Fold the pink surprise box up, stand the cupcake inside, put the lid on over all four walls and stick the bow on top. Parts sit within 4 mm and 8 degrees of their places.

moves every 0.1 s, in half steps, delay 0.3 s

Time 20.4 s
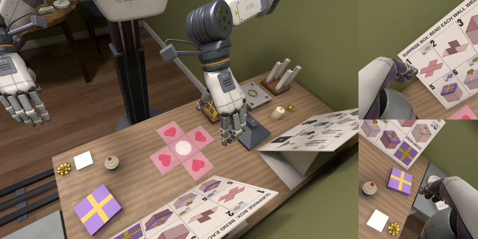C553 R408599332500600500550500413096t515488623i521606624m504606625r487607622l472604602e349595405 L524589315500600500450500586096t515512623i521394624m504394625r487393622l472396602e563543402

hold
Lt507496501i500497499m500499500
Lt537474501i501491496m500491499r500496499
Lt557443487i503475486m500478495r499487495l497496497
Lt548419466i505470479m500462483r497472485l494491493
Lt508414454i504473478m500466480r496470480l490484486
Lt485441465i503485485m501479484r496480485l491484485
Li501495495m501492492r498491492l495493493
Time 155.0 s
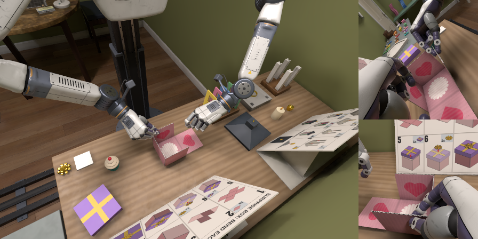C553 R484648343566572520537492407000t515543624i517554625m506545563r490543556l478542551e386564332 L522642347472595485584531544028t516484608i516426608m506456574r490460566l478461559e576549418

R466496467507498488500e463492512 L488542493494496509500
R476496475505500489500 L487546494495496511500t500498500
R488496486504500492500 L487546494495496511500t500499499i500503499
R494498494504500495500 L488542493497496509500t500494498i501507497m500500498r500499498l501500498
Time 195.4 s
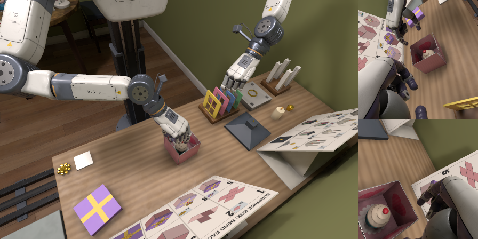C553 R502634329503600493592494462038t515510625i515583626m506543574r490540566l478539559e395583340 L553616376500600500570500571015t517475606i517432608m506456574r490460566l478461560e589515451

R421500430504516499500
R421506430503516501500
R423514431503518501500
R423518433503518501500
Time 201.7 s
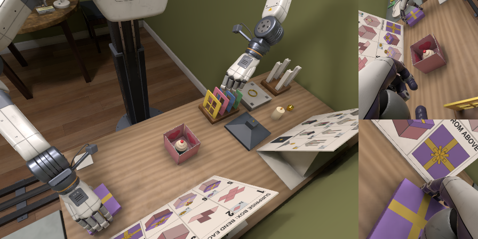C553 R441663280500600500572500430096t515486622i521607623m504607625r487606621l472602604e371576345 L553616376500600500570500571015t517475606i517432608m506456574r490460566l478461560e589515451

Rt501506501i500494501m500496500
R500498500t500501500i500498501m500499500
Rt500498499i500501500
Rt500497499l500499501
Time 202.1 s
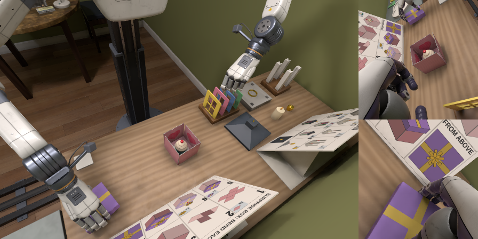C553 R441660279500600500572500430085t515500626i521599626m504601626r488602622l472599605e370574344 L553616376500600500570500571015t517475606i517432608m506456574r490460566l478461560e589515451

Rt500493499i500503499m500503500r500501500l499505497
R503504498502500503500t500491498i500505499m500503500r500502500
R505508497507500507500
R508510497509500511500
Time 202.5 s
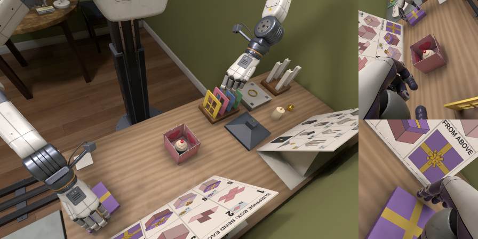C553 R441660280500600500572500430087t515498625i521599626m504601626r488603622l472598606e370574344 L553616376500600500570500571015t517475606i517432608m506456574r490460566l478461560e589515451

R507508496510500512500
R507508496510500512500
R506506494512500511500
R502508496510500508500
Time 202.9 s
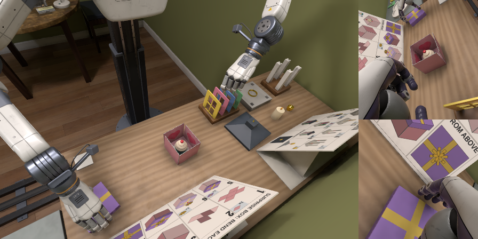C553 R442662279495600505572507431096t515490624i521603625m504604626r487605622l472599605e372574343 L553616376500600500570500571015t517475606i517432608m506456574r490460566l478461560e589515451

R502504496506500506500
hold
hold
hold
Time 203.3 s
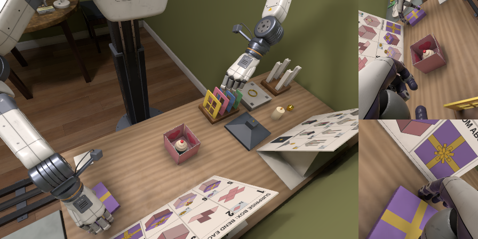C553 R443663278489599512571516431096t515490624i521604625m504604626r487605622l472599605e378575341 L553616376500600500570500571015t517475606i517432608m506456574r490460566l478461560e589515451

Rt500498499i501505498m500505499r499505499l500502499
Ri502502499l498501500
Ri502502499m500505499r499505498l497501500
Rt500501501i501504499m500505499r499505498l498501500
Ri500505498m500505499r499505498l499501499
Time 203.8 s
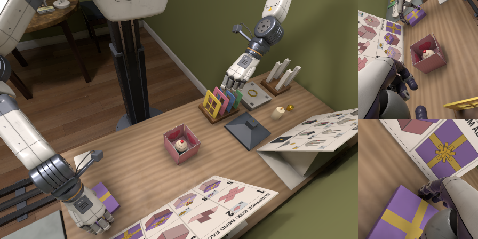C553 R443663279488598512571518432096t515489623i522606624m504607625r487608621l472600605e379575340 L553616376500600500570500571015t517475606i517432608m506456574r490460566l478461560e589515451

Rm500505499r500505498
Rt500499500i500502499m500505499r500505498
Ri501504498m500505498r500505498l499504498
Ri501504498m500505498r499505498
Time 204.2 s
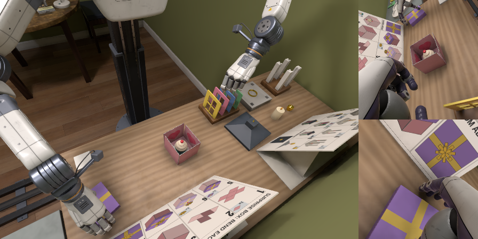C553 R443663278488598512571517432096t515489623i523610622m504613624r486614619l470600604e379575340 L553616376500600500570500571015t517475606i517432608m506456574r490460566l478461560e589515451

Ri500504498m500505498r499505498l499503498
Ri500505498m500505498r500505497
Ri500505498m500505498r500505497l499502498
Ri500502499m500504498r500505497l499504498
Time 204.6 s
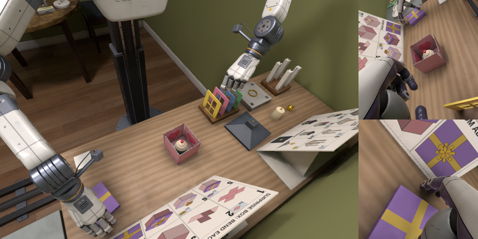C553 R443663278488598512571517431096t515488623i524614620m504619622r485621616l469604602e379575340 L553616376500600500570500571015t517475606i517432608m506456574r490460566l478461560e589515451

Ri500502499m500503499r500504497l499504498
Rr500504498l499504498
Rm500501500l500501499
Ri500502499m500502500l500501499
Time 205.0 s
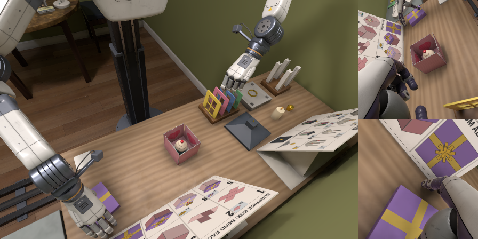C553 R443663278488598512571517431096t515488623i524618618m504625619r485627613l467608600e379575340 L553616376500600500570500571015t517475606i517432608m506456574r490460566l478461560e589515451

Ri500502499l500501499
R498500501i500502499m500502500l499502498
R495500503i500502499m500502499r500500499l499502498
R491498508i500502499m500503499l499503497
R487498513498498497500r499500500l499504497
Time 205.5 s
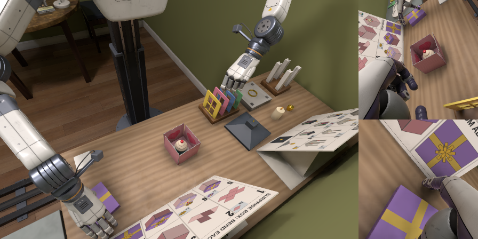C553 R443663278488598512571517431096t515488623i524622617m504628619r485630611l467610598e379575340 L553616376500600500570500571015t517475606i517432608m506456574r490460566l478461560e589515451

R482496517495494496500i501502499l499504497
R478496517494492494500m500502499l499504497
R479498516493492493500i500502499
R480508518495492492500r501500500
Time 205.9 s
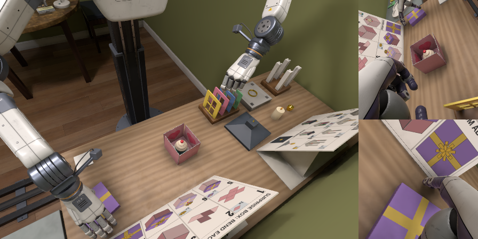C553 R441663280488599512571517432096t515488623i524624615m504631618r485630610l466614595e376575341 L553616376500600500570500571015t517475606i517432608m506456574r490460566l478461560e589515451

R485514514496492493500i500502499m500501500l500501499
R491516508497492495500i500502499
R498514501i500502499m500501500l499501499
R500514500499498498500l499501499
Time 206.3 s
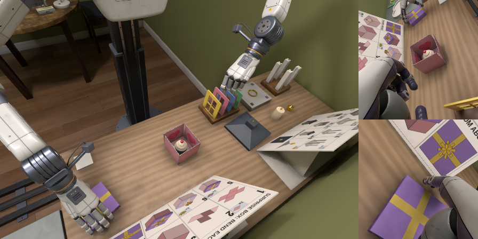C553 R437663283492599507575510435096t515488623i524626614m504633617r484630611l465618592e370573344 L553616376500600500570500571015t517475606i517432608m506456574r490460566l478461560e589515451

R501510502i501502499
R498506501l500501499
Rl500501499
Ri500502499l500501499
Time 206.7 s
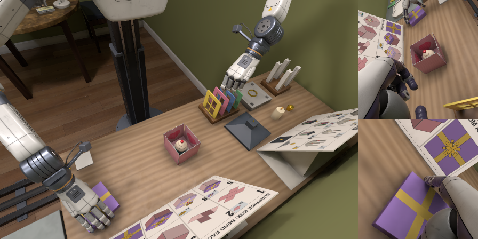C553 R437666284494600505578507438096t515488623i524628613m504635617r485630611l464619590e369575345 L553616376500600500570500571015t517475606i517432608m506456574r490460566l478461560e589515451

Rl500501499
Ri500502499r499504497l500501499
Rl500501499
Rr499504497l500501499
Ri500502498r499503498l499501499
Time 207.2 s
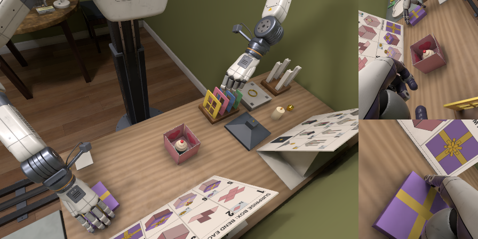C553 R436666284494600505578507438096t515488623i525630611m504635617r485630611l464621589e369575345 L553616376500600500570500571015t517475606i517432608m506456574r490460566l478461560e589515451

Rl499501499
Ri500502498r500501499l499501499
Ri500502498r500501499l500501498
Ri500502498
Ri501503498
Ri501503497l500501499
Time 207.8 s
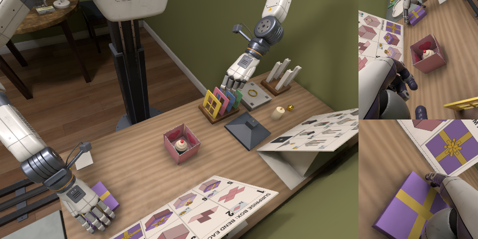C553 R436666284494600505578507438096t515488623i525633608m504635617r484636606l463622587e369575345 L553616376500600500570500571015t517475606i517432608m506456574r490460566l478461560e589515451

hold
Ri500502498
Ri500503497l499501499
Rl499501499
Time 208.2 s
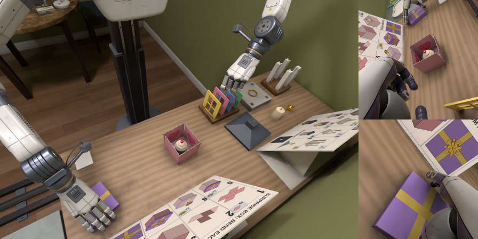C553 R436666284494600505578507438096t515488623i526637605m504635617r484637606l463621588e369575345 L553616376500600500570500571015t517475606i517432608m506456574r490460566l478461560e589515451

Rt498499499m500495503
Rt497504501i500502498l500501499
Rt497504501i500502498m500495503
Rt499502501m500495503
Rt500501500i500501498m500495503
Rt500501500i500501498m500494502
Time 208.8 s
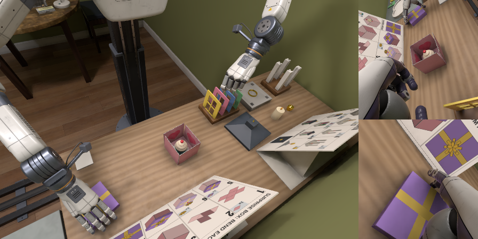C553 R436666284494600505578507438096t513488623i526640601m504631619r484637606l462623586e369575345 L553616376500600500570500571015t517475606i517432608m506456574r490460566l478461560e589515451

Rt499500500i500502498m500494502
Rt500499500i500502498m500494502
Rt500499500m500494502
Rt500501500i500501498m500494502
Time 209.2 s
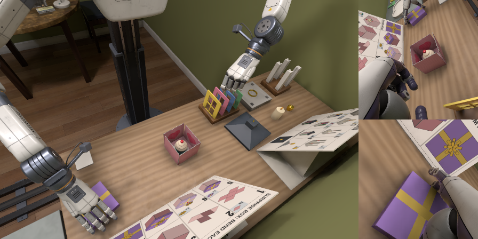C553 R436666284494600505578507438096t512491624i526642599m504624623r484637606l462623586e369575345 L553616376500600500570500571015t517475606i517432608m506456574r490460566l478461560e589515451

Rt500502501i501500500m500494502
Rt500501500i500500501m500494502
Rt501498500
R500502500500500500500i500500499
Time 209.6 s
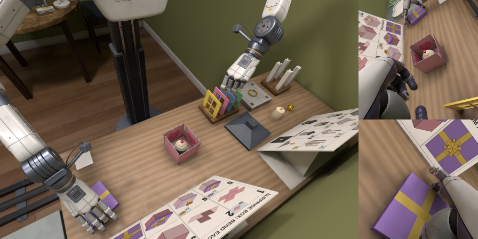C553 R437666284495600505578507438096t512491624i527644596m504618625r484637606l462623586e369575345 L553616376500600500570500571015t517475606i517432608m506456574r490460566l478461560e589515451

Rt502499500i500501498
Rt503499500i500501499
Rt505500500i500500501m500506498
Rt501500500
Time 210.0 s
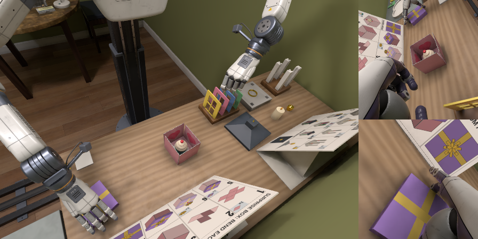C553 R437666284495600504578507438096t512489623i527644597m504616625r484637606l462623586e369575345 L553616376500600500570500571015t517475606i517432608m506456574r490460566l478461560e589515451

Rt498501500i500501498
Rt496501500i500501498m500505498
R500498500m500504498
Rt499500500i500502498m500503499
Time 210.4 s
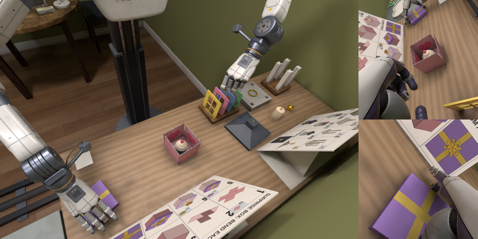C553 R436666284495600504578507438096t517488623i527644596m504620624r484637606l463623586e369575345 L553616376500600500570500571015t517475606i517432608m506456574r490460566l478461560e589515451

Ri500502498m500501500
hold
Ri500501498m500500499
Rm500501499
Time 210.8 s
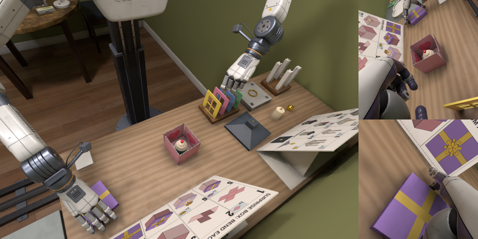C553 R436666284495600505578507438096t513489623i527643598m504625622r484637606l463623586e369575345 L553616376500600500570500571015t517475606i517432608m506456574r490460566l478461560e589515451

hold
Ri500502498
Ri500502498m500500499
Rm500500499
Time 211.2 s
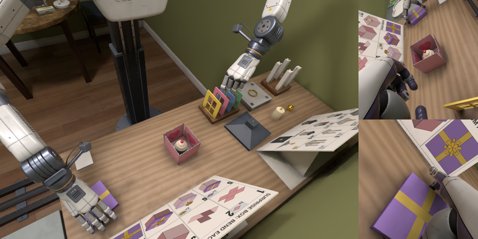C553 R436666284495600505578507438096t513489623i526643598m504626621r484637606l463623586e369575345 L553616376500600500570500571015t517475606i517432608m506456574r490460566l478461560e589515451

Ri500501499
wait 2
Rt500499500i500501499
Rt499501500
hold
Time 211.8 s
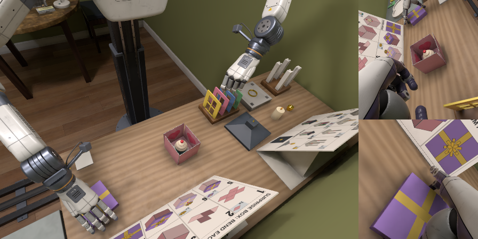C553 R436666284495600505578507438096t513489623i527646595m504626620r484637606l463623586e369575345 L553616376500600500570500571015t517475606i517432608m506456574r490460566l478461560e589515451

Rt499501500i500501498
Rt500499500
Rt501499500
Ri501501498
Rt499502500i501501498
Ri500501498
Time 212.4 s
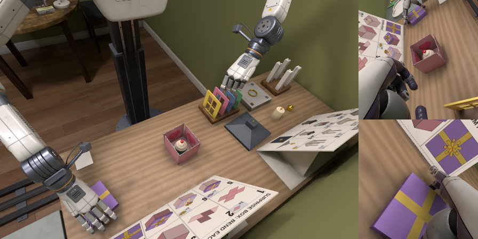C553 R436666284495600505578507438096t512489623i526645595m504626620r484637606l463623586e369575345 L553616376500600500570500571015t517475606i517432608m506456574r490460566l478461560e589515451

Rt500501500i500501498
Rt501499500i500501498
Ri500501498
Rt501499500i500501499
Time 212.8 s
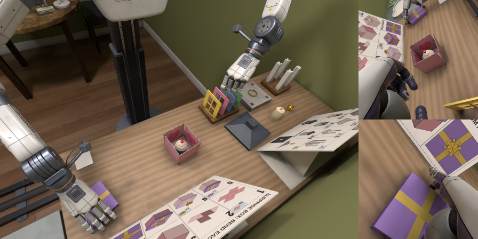C553 R436666284495600505578507438096t511490623i527643598m504626620r484637606l463623586e369575345 L553616376500600500570500571015t517475606i517432608m506456574r490460566l478461560e589515451

hold
R498500504
R496500505
R493498507i500501498
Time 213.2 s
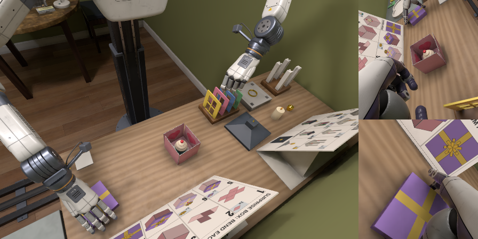C553 R436666284495600505578507438096t513489623i526642599m504626620r484637606l463623586e369575345 L553616376500600500570500571015t517475606i517432608m506456574r490460566l478461560e589515451

R493498507
R493498507
R496500505i500501498
Ri500501498
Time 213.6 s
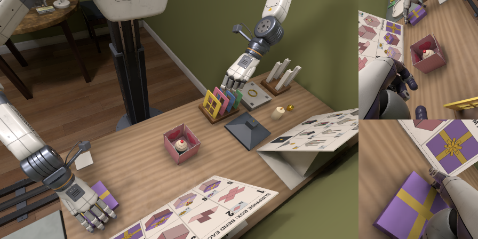C553 R435666285495600505578507438096t513489623i526642599m504626620r484637606l463623586e368575346 L553616376500600500570500571015t517475606i517432608m506456574r490460566l478461560e589515451

Ri500501498
Ri500501498
Ri500501498
Rt501499500i500501499
Rt500499500
Rt498506502i500501499
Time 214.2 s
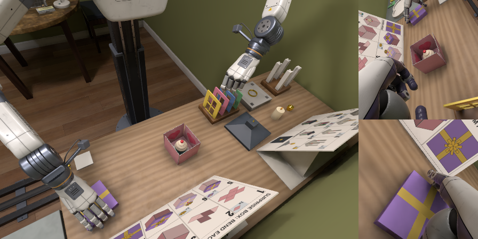C553 R435666286495600505578507438096t513489623i526639603m504627620r484637606l463623586e367574346 L553616376500600500570500571015t517475606i517432608m506456574r490460566l478461560e589515451

Ri500501499
hold
Rt499501500
Ri500501499
hold
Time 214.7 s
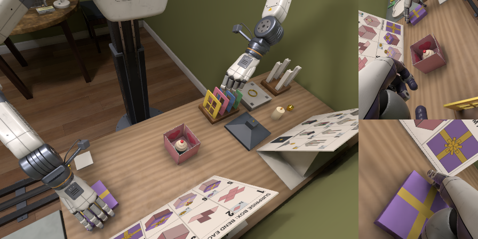C553 R435666286495600505578507438096t512493624i526639602m504627620r484637606l463623586e367574346 L553616376500600500570500571015t517475606i517432608m506456574r490460566l478461560e589515451

Rt501500500i500501499
Ri500501499
Rt501500500
Ri500501499
Rt501499500
Ri500501499
Rt499505501i501502497r500499500
Rt499506501i501502497
Ri500503497
Ri500503497
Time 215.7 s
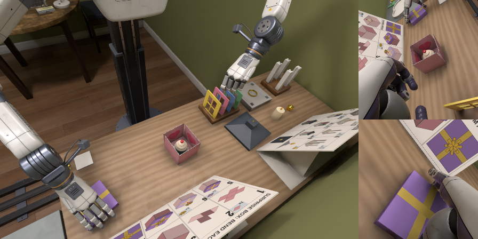C553 R435666286495600505578507438096t513494624i526642599m504627620r484637606l463623586e367574346 L553616376500600500570500571015t517475606i517432608m506456574r490460566l478461560e589515451

Rt501500500
Ri500502497
Rt501499500
Rt501490498
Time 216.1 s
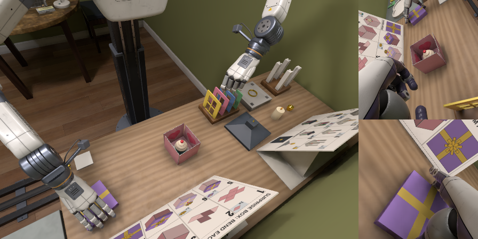C553 R435666286495600505578507438096t512499625i527644597m504627620r484636606l463623586e367574346 L553616376500600500570500571015t517475606i517432608m506456574r490460566l478461560e589515451

Rt502497500
Rt500497499
Rt499499499
Rt499498499
Rt499498499
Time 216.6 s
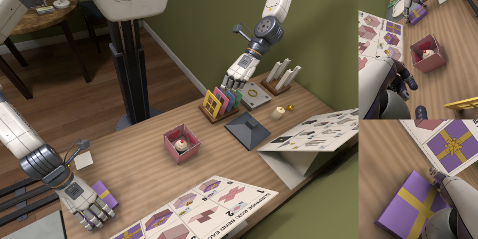C553 R435666286495600505578507438096t514494625i526644597m504627620r484636606l463623586e367574346 L553616376500600500570500571015t517475606i517432608m506456574r490460566l478461560e589515451

Rt501497500
hold
Rt499498500
hold
Rt499502500
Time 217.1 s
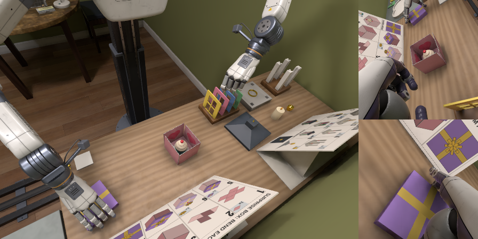C553 R435666286495600505578507438096t513491624i526644597m504627620r484636606l463623586e367574346 L553616376500600500570500571015t517475606i517432608m506456574r490460566l478461560e589515451

Rt501504501
Rt501502501
Rt500499500
Rt501509501l501498502
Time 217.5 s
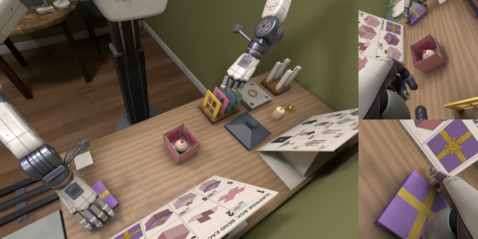C553 R435666286495600505578507438096t512490623i526644597m504627620r484636606l463623586e367574346 L553616376500600500570500571015t517475606i517432608m506456574r490460566l478461560e589515451

Rt501511500
Rt501509500l501498502
Rt500496499
Rt502494500m501499501
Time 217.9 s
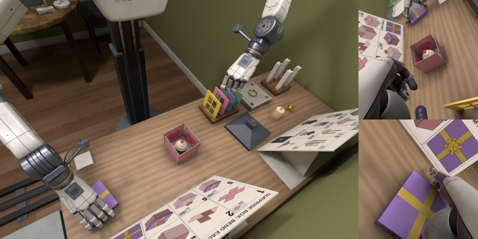C553 R435666286495600505578507438096t513493624i526644597m504627620r484636606l463623586e367574346 L553616376500600500570500571015t517475606i517432608m506456574r490460566l478461560e589515451

Rt503495500m501498502
Rt507497500m501499501
Rt502499500
Rt498500500m500500499
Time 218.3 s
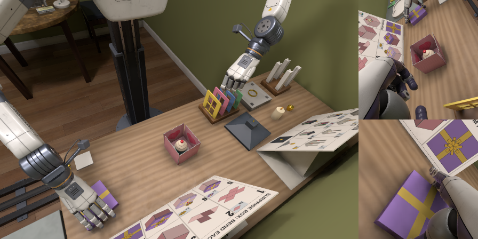C553 R435666286495600505578507438096t514496624i526644597m504627620r484636606l464621588e367574346 L553616376500600500570500571015t517475606i517432608m506456574r490460566l478461560e589515451

Rt496500500
hold
R500492500
R500484500
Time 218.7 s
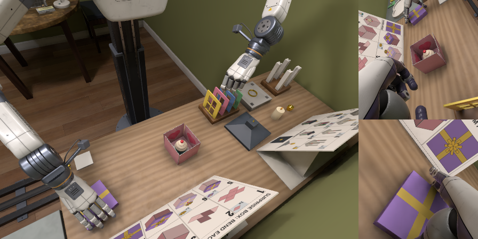C553 R435666286495600505578507438096t518494624i526644597m505626621r484636606l464621588e367574346 L553616376500600500570500571015t517475606i517432608m506456574r490460566l478461560e589515451

R500472500
R500470500
R502470499
R501476497
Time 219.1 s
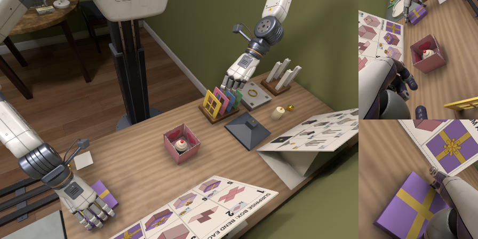C553 R435665286495600505578507438096t515494624i526644597m505626620r484636606l464621588e366573346 L553616376500600500570500571015t517475606i517432608m506456574r490460566l478461560e589515451

hold
hold
hold
Rt500503500i498488512m499476505r504476513l507499502
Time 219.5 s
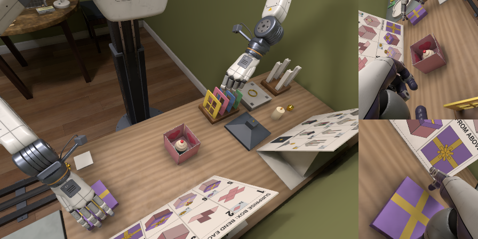C553 R435659286495600504578507438096t515494624i526644596m505626620r484636606l464621588e364571346 L553616376500600500570500571015t517475606i517432608m506456574r490460566l478461560e589515451

Rt500509500i495459529m499470505r504467516l508494507
Rt500506500i495459525l506492507
Rt500483495i497469512m500488500r501486504l502490508
Rr500489501l501490508
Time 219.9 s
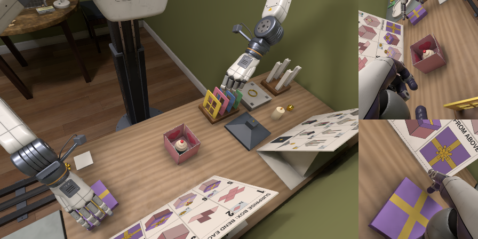C553 R435659286495600505578507438096t515496624i525635606m504611624r486622615l468620589e364570346 L553616376500600500570500571015t517475606i517432608m506456574r490460566l478461560e589515451

Rt500486496i500495500m500495500r500488500l501489508
Rt500497499i500495500r500496500l501490506
Rt500499499i500495500r500496500l500491505
hold
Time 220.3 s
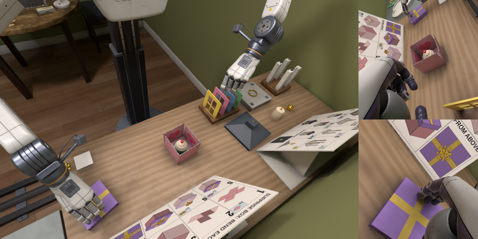C553 R435659286495600505578507438096t515483620i521596625m504593625r488597622l472607600e364570346 L553616376500600500570500571015t517475606i517432608m506456574r490460566l478461560e589515451

Rt500499500l500496502
Rt500501501l500497501
Rt500504502l500496502
Rt500507503l500498501
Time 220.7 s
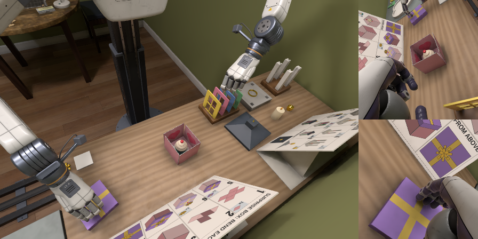C553 R435659286495600505578507438094t515482620i521591625m504591625r488592622l472597606e364570346 L553616376500600500570500571015t517475606i517432608m506456574r490460566l478461560e589515451

Rt500512503
Rt500511503
Rt500510501
Rt500507500
